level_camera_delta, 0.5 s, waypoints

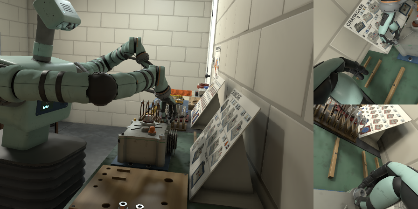R 58 261 1090, 0 100 -1, 68 1 73, 11, tips 11 27 104, 18 51 105, 3 50 105. L -22 148 1288, 0 100 0, -89 1 46, 66, tips 13 0 105, 20 -79 106, 5 -78 105. Camera 1241, 1 18 98, 100 -6 0

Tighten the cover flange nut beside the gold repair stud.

R500501502501629498489t504512497i500494498m501496499 L500500501500500500501t500500500i500500500m501500500
